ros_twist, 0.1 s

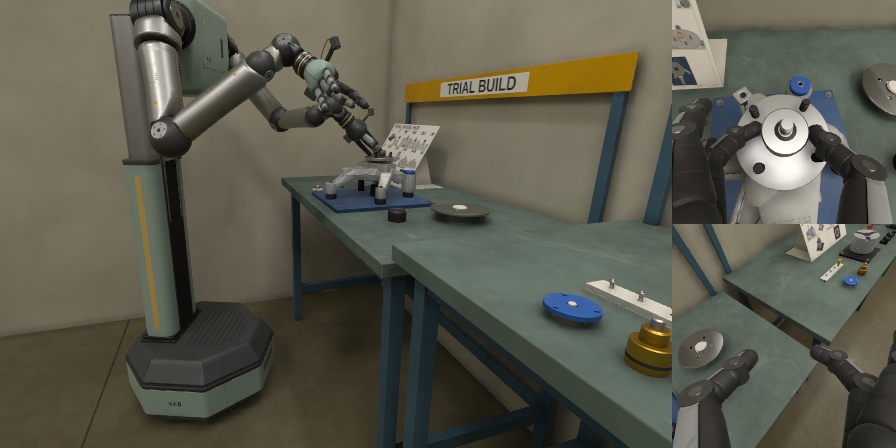R 610 -399 1113, 76 -35 -54, -43 -90 -1, 54, tips 0 -37 145, 23 102 129, 0 35 146, -23 102 130. L 690 86 960, 73 14 -67, 20 -98 1, 45, tips 0 33 145, 23 -78 145, 0 -30 147, -23 -78 145. Base. Camera 623 -1332 1088, -6 96 -28, 100 6 1

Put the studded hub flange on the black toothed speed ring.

right_twist: {linear: {x: 0.000, y: 0.000, z: 0.000}, angular: {x: 0.00, y: 0.00, z: 0.00}}
right_gripper: {position: 0.054}
right_thumb: {thumb_x: 0.000, thumb_y: 0.000, thumb_z: 0.000}
right_index: {index_x: 0.000, index_y: 0.000, index_z: 0.000}
right_middle: {middle_x: 0.000, middle_y: 0.000, middle_z: 0.000}
right_ring: {ring_x: 0.000, ring_y: 0.000, ring_z: 0.000}
left_twist: {linear: {x: 0.000, y: 0.000, z: 0.092}, angular: {x: 0.00, y: 0.00, z: 0.00}}
left_gripper: {position: 0.058}
left_thumb: {thumb_x: 0.000, thumb_y: -0.025, thumb_z: 0.000}
left_index: {index_x: 0.000, index_y: -0.099, index_z: -0.071}
left_middle: {middle_x: 0.000, middle_y: 0.033, middle_z: 0.000}
left_ring: {ring_x: 0.000, ring_y: -0.103, ring_z: -0.066}
cmd_vel: {linear: {x: 0.000, y: 0.000}, angular: {z: 0.00}}
